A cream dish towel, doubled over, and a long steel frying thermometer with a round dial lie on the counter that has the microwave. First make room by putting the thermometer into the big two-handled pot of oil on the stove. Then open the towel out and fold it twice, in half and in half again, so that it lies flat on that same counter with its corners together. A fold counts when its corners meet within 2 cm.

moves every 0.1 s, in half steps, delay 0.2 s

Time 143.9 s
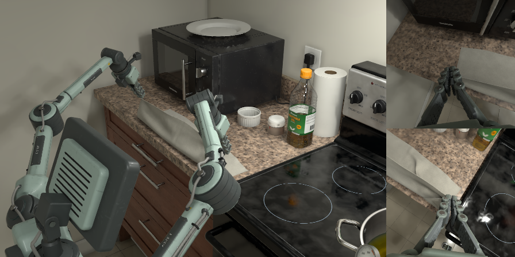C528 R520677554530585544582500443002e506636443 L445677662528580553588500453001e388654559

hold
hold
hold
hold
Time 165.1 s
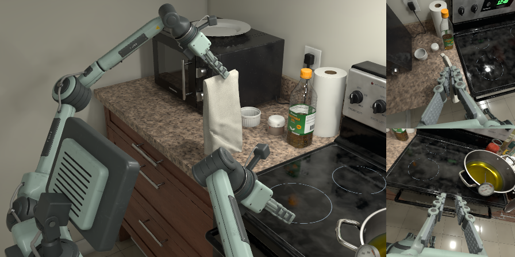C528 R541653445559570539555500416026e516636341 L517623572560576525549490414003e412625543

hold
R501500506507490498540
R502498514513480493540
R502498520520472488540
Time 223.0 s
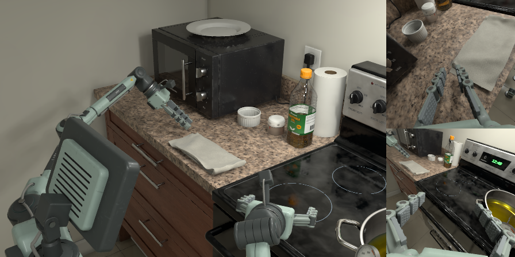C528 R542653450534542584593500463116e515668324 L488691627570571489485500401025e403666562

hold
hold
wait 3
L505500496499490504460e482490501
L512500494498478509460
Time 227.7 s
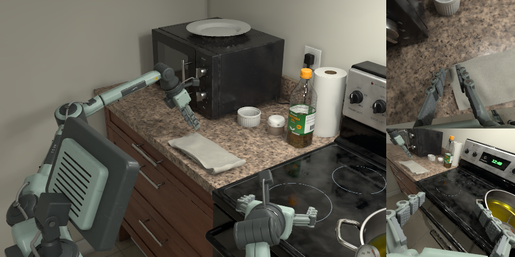C528 R542653450534542584593500463116e515668323 L494690623537590524555500416028e404653559

L492512514508500503471
L486524527514500505500
L490532525510500503500
L493532515506500502500
L497526508
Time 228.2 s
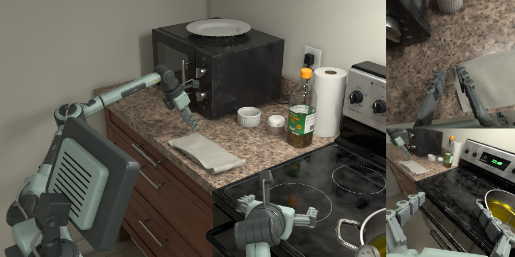C528 R542653450534542584593500463116e515668323 L493693626535589529554506416028e404654559

L499518502
L500510500
L500504500
hold
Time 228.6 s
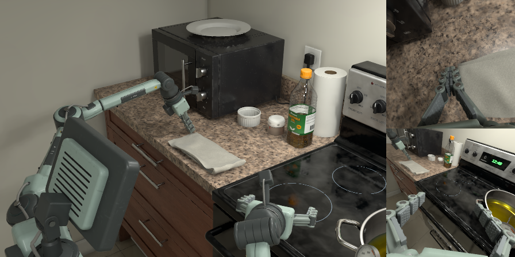C528 R542653450534542584593500463116e515668323 L492698628534589531554508417000e402656560

hold
L500502500
L500504500
L503504502
L506504502
L509504502
L509504502
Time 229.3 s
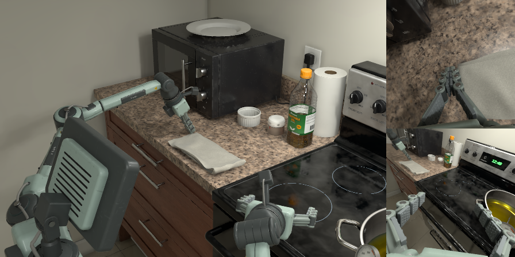C528 R542653450534542584593500463116e515668323 L492699628534589531554508417000e402657560

L509504502
L507504501
hold
hold
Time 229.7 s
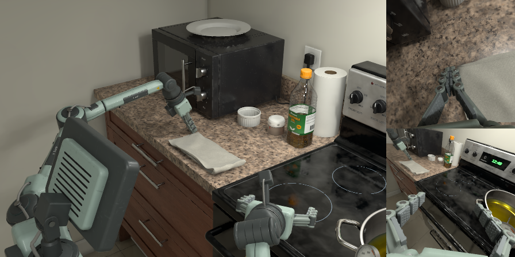C528 R542653450534542584593500463116e515668323 L494699628534589531554508416000e405657560

L502504501
hold
L502502501
L500496500
L500486500
L500476497
L499474494
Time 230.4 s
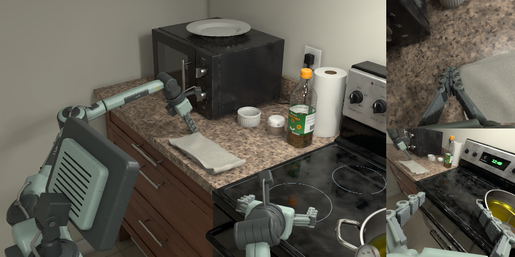C528 R542653450534542584593500463116e515668323 L494699628534589531554508416000e405656560

L499486494
hold
L499500502
hold
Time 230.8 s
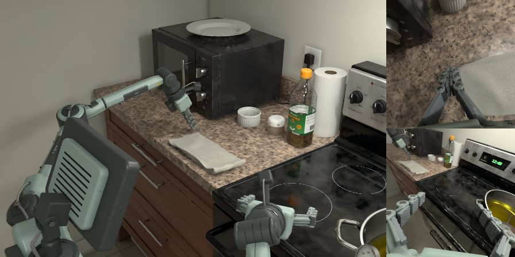C528 R542653450534542584593500463116e515668323 L494694627534589531554508416000e405655559

L500496497500500500540
L493486487496500499540
L486474476491500495540
L482470474489500494540
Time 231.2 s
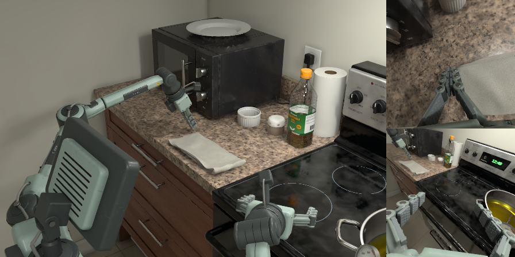C528 R542653450534542584593500463116e515668323 L494694627534589531554508416000e405655559

L484474478490500497540
L493484487494500498540
L498496496498500499540
hold
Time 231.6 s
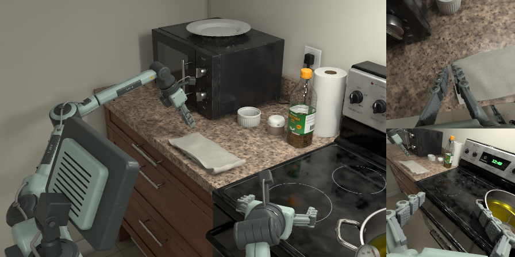C528 R542653450534542584593500463116e515668323 L491689623537589526555502416013e400653559

hold
hold
hold
L516506495500488503485
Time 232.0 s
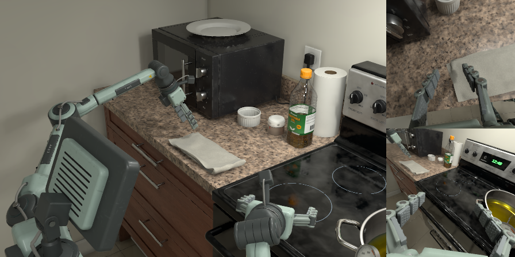C528 R542653450534542584593500463116e515668323 L490687621537590524555500416060e400653559

L531514489502476504500
L541518486503472502500e533482490
L543518488504470501500e539484490
L540520488503474502500
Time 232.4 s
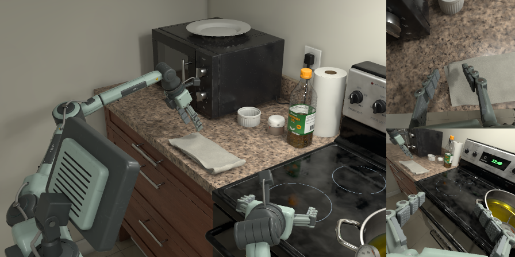C528 R542653450534542584593500463116e515668323 L495690620532590529564502423060e403652559

L537526488502478501500
L523528493502488501500
L512528497
L504524501500500500500
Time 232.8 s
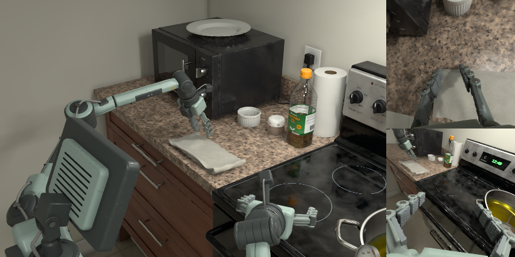C528 R542653450534542584593500463116e515668323 L503694618525590536577504436045e412650557

L500518500
L500512500
hold
L500512500
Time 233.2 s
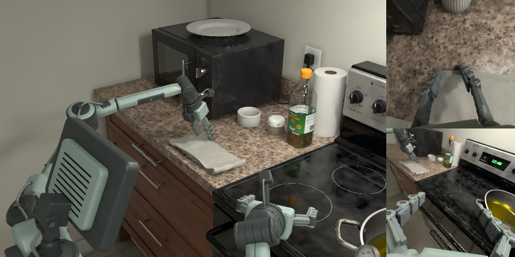C528 R542653450534542585593500463116e515668323 L504698617525590537578504437045e413652557

hold
L499512502499500502512
L498512503498500499500
L496512505495500496500
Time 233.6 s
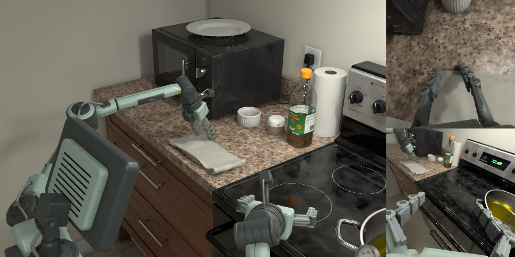C528 R542653450534542585593500463116e515668323 L504698617525589537578504437045e413652557

L494512505
L492512507
hold
hold
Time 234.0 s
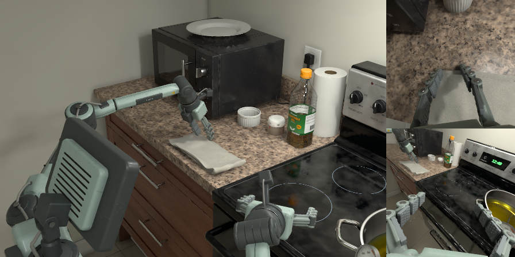C528 R542653450534542585593500463116e515668323 L504698618527589536578502437049e412652557

hold
L500502500500500500500
hold
hold
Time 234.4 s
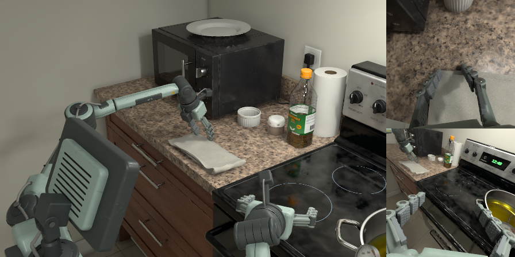C528 R542653450534542585593500463116e515668323 L503698618527590536578501437057e412652558

hold
L500500500
hold
hold
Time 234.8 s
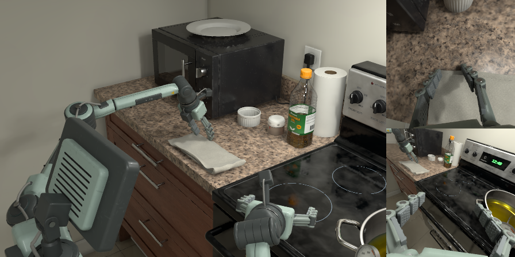C528 R542653450534542584593500463116e515668323 L503698618527589536578501437057e411652558

hold
L499506502502500501511
L498510503502500504500
L494510505
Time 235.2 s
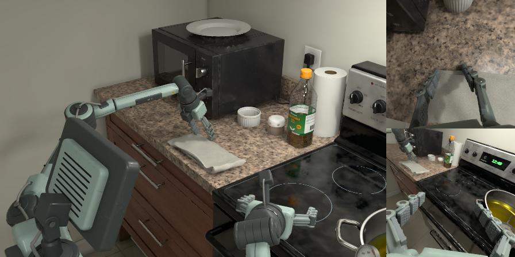C528 R542653450534542584593500463116e515668323 L504698618527589536578502437057e412652558

hold
L494512505
hold
L499508502
